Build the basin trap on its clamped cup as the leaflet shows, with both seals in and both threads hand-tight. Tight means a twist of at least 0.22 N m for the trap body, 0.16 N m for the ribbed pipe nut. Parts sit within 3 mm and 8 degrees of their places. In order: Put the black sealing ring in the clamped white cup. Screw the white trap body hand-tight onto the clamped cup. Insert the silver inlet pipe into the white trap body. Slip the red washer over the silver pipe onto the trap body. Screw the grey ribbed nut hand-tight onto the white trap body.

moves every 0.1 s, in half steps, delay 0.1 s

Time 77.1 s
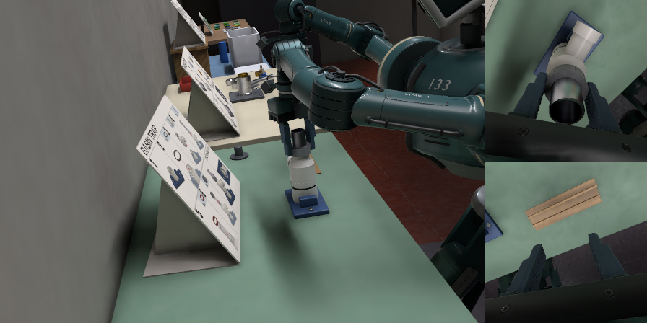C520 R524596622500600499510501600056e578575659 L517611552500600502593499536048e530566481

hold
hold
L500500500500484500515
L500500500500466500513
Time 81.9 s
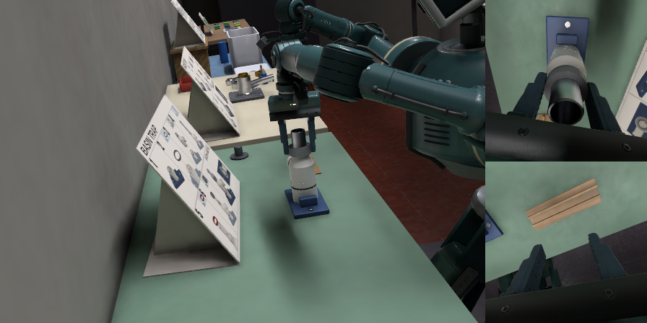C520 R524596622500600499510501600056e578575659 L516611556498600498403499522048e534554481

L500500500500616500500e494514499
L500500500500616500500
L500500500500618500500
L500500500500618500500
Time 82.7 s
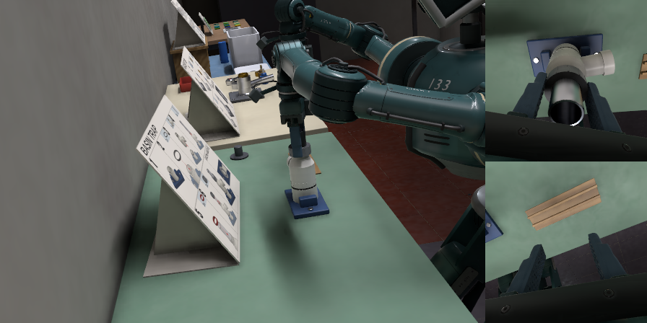C520 R524596622500600499510501600056e578575659 L518611554498600502535499594048e531562481

L500500500500612500500
L500500500500594500500
L500500500500570500500
L500500500500538500500
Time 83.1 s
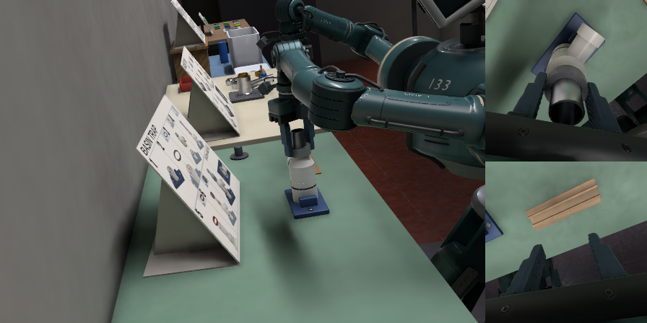C520 R524596622500600499510501600056e578575659 L517611553500600503591499541048e530566481

hold
L500500500500502500500
hold
L500500500500498500515
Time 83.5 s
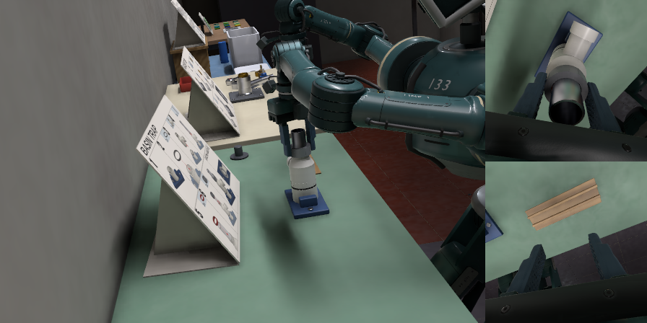C520 R524596622500600499510501600056e578575659 L517611552500600503594499535048e530566481

L500500500498484499513
L500500500498466499500
L500500500500442500500
L500500500500418500500
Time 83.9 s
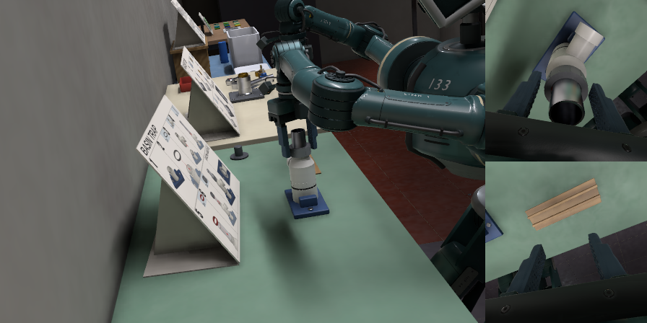C520 R524596622500600499510501600056e578575659 L518611553500600502586499551061e530566481

L500500500500400500500e504480500
L502500501500390500500
L500500500500388500500
L500500500500386500500
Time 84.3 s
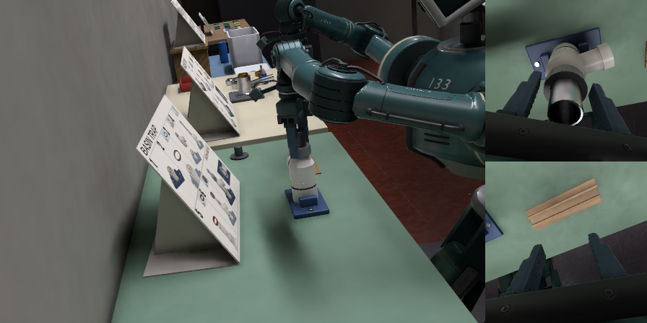C520 R525596622500600499510501600056e578574659 L518611554498600501530499596061e531562481

L500500500500386500500
L500500500500384500500
L500498500500386500500
L500498500500386500500
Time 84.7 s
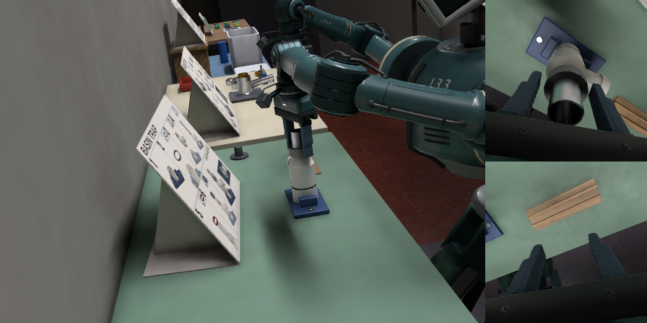C520 R525596622500600499510501600056e578574659 L517611556498600499449499586061e532559481

L500500500500386500500e510474502
L500500500500386500500
L500500500499386502500
L500500500499384502500
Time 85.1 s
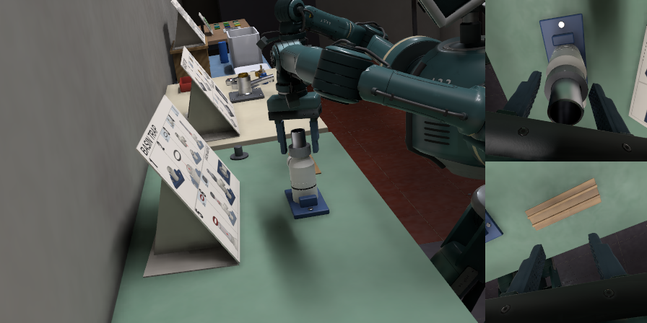C520 R525596622500600499510501600056e578574659 L516611556499600498402499520061e534555481

L500500500500386500500
L498500499502386501500
L500500500500386500500
L500498500500386500500e518470510
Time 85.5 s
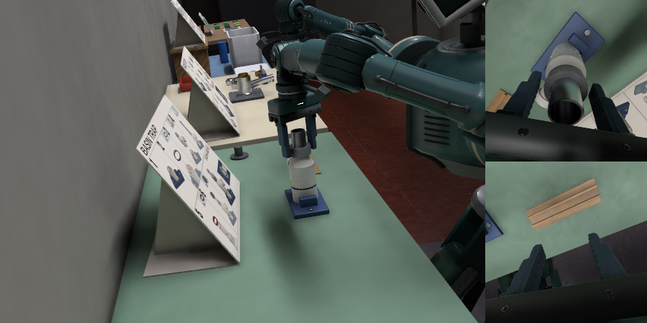C520 R524596622500600499510501600056e578574659 L514611555500600498419499441061e536550482

L500500500500384500500
L500500500500386500500
L500500500500384500500
L500500500500390500500
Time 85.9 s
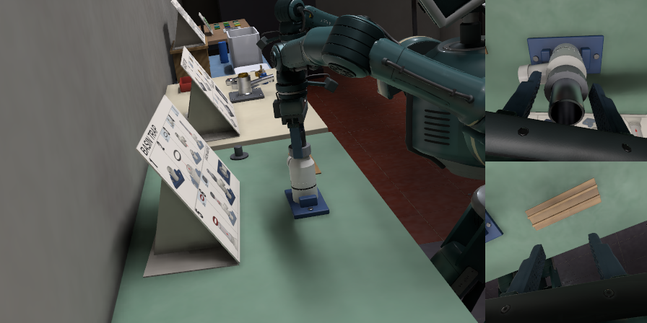C520 R524596622500600499510501600056e578575659 L514611554502600499489499401061e539544484

L500500500500408500500
L500500500500432500500
L500500500500462500500
L500500500500486500500
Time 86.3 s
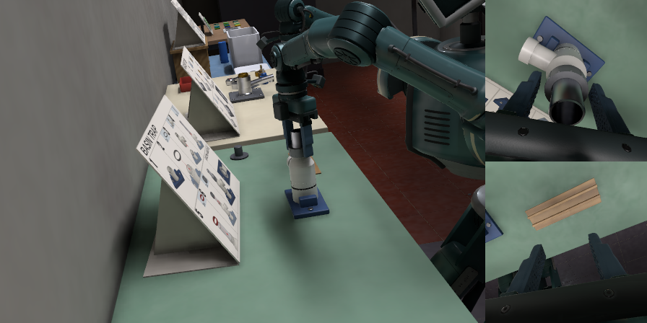C520 R524596622500600499510501600056e578575659 L514611553503600500548499413061e543540486

L500500500
hold
L500500500500502500478
hold
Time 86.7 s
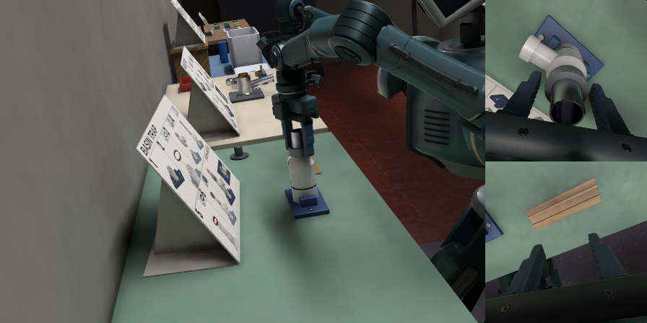C520 R524596622500600499510501600056e578575659 L514611553503600500551499414061e543540486

hold
hold
L499500502500504500500
L499500502500528500500
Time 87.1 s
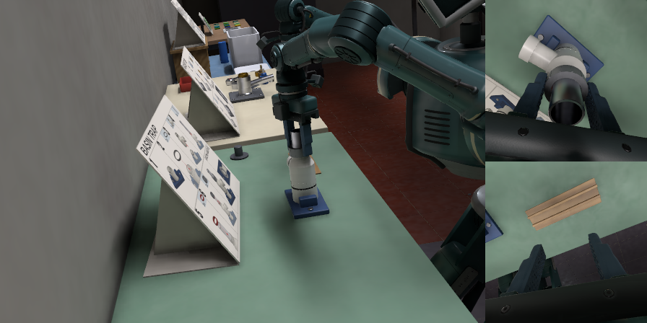C520 R525596622500600499510501600056e578575659 L515611552503600500550499413048e543540486

L500500500500556500500
L500500500500586500500
L499500502500608500500
L499500502500618500500e483524493
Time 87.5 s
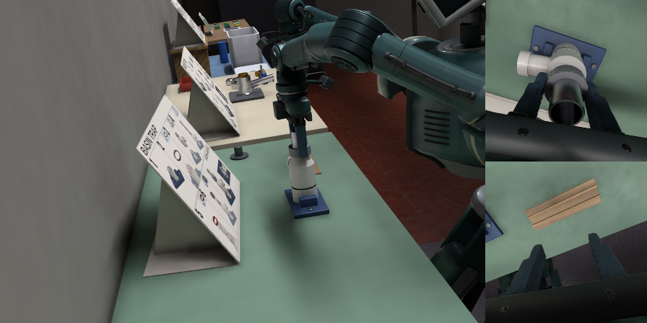C520 R524596622500600499510501600056e578575659 L514611554502600499493499400048e540544484

L499500502500620500500
L499500502500620500500
L499500502500620500500
L499500502500620500500
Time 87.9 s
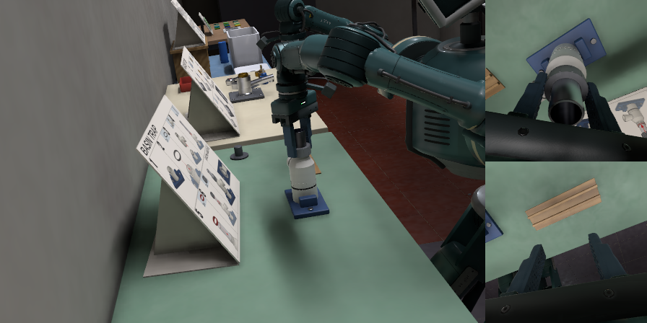C520 R524596622500600499510501600056e578575659 L514611555501600497427499432048e537548483

L499500502500622500500
L499500502500622500500
L499500502500620500500
L499500502500620500500
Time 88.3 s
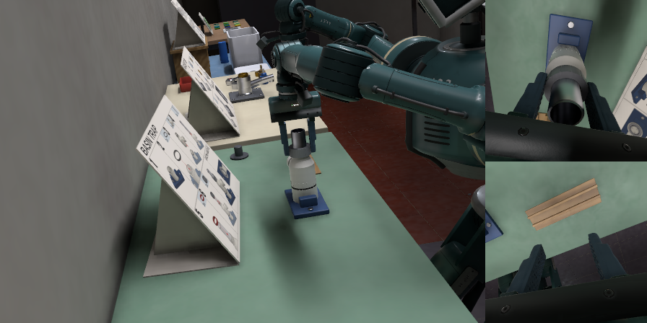C520 R525596622500600499510501600056e578575659 L515611556498600498401499513048e534554482

L499500502498622499500e495516502
L499500502498620499500
L500500500498620499500
L500500500499622497500
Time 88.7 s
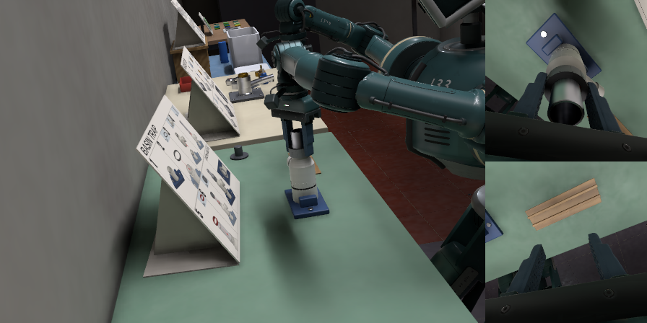C520 R525596622500600499510501600056e578575659 L517611556497600499446499584048e532558481

L500500500498622499500
L500500500498620499500
L499500502498616499500
L499500502498606499500
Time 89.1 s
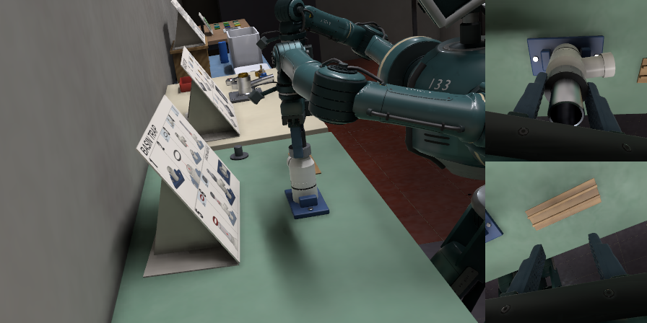C520 R524596622500600499510501600056e578575659 L518611554498600502531499595048e531563481

L499498502500590500500
L502498501500572500500
L502500501500554500500
L502500501500532500500
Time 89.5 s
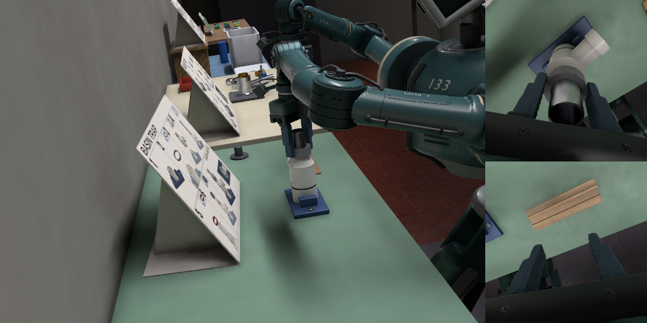C520 R524596622500600499510501600056e578575659 L518611553499600502580499560048e530566481

hold
hold
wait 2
L500500500500504500518
hold
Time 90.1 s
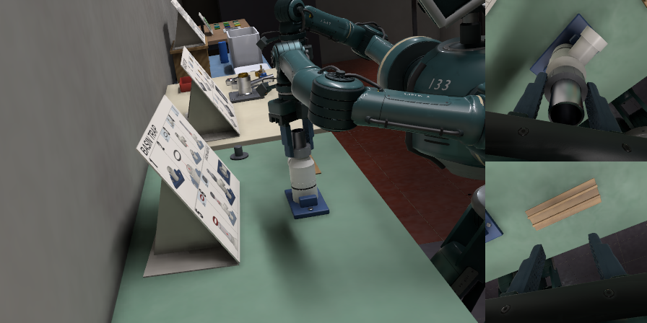C520 R524596622500600499510501600056e578575659 L518611553499600502583499556048e530566481

hold
hold
hold
hold
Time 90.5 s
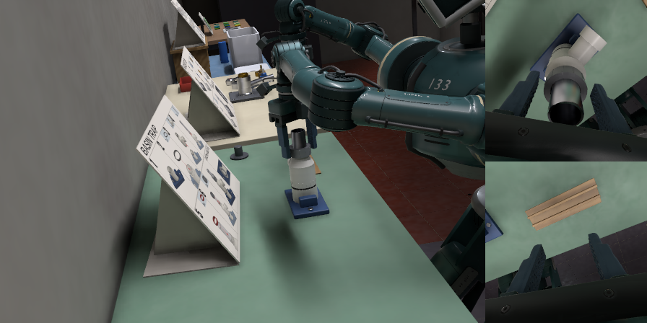C520 R524596622500600499510501600056e578575659 L518611553500600502584499554066e530566481

L500486500
L501460498
L501434498
L503418497
L520416489
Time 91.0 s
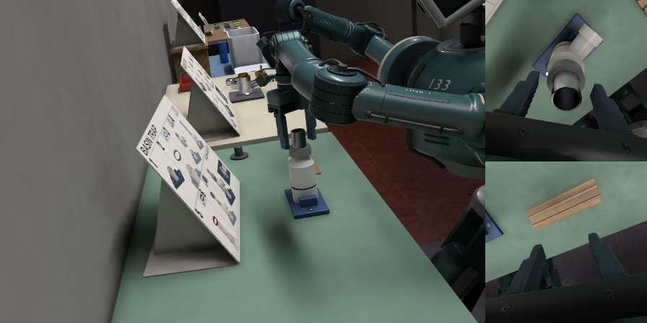C520 R524596622500600499510501600056e578575659 L518604553500600502584499555066e531562482

L547430472e517442470
L560454462e518444453
L554480464e512466457
L538498477
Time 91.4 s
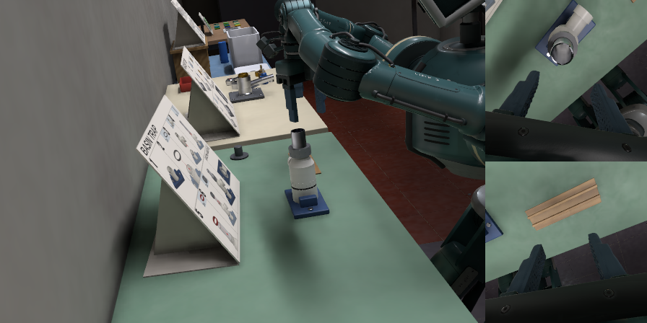C520 R525596622500600499510501600056e578575659 L526589548499600503584499555066e535551477

L517502490
hold
hold
hold
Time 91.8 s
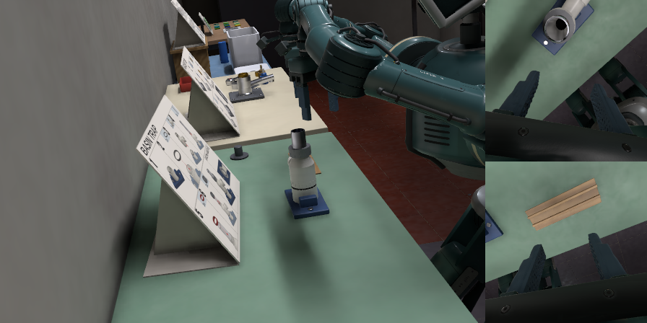C520 R524596622500600499510501600056e578575659 L531589545499600502584499555066e535550473

L500502500
hold
hold
hold
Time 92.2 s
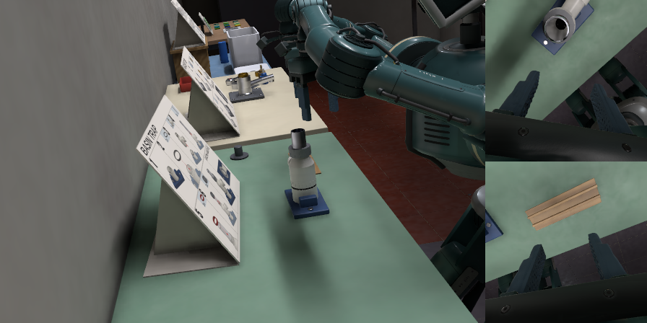C520 R524596622500600499510501600056e578575659 L531589545500600502584499555066e535550473

hold
hold
hold
hold
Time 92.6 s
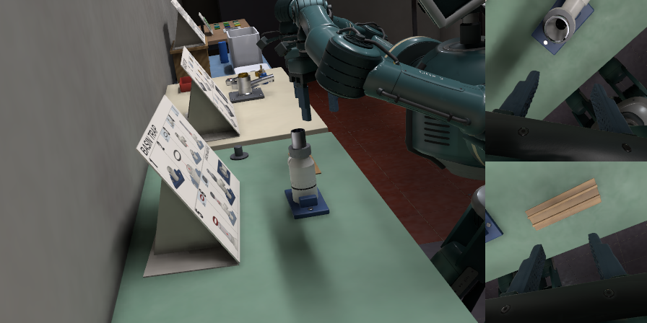C520 R524596622500600499510501600056e578575659 L531589545500600502584499555066e535550473

hold
hold
hold
hold
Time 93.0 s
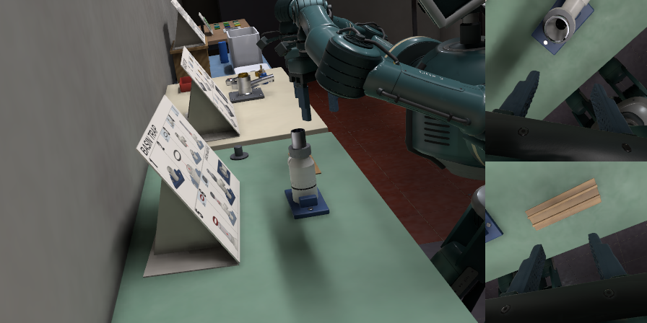C520 R524596622500600499510501600056e578575659 L531589545500600502584499555066e535550473

done
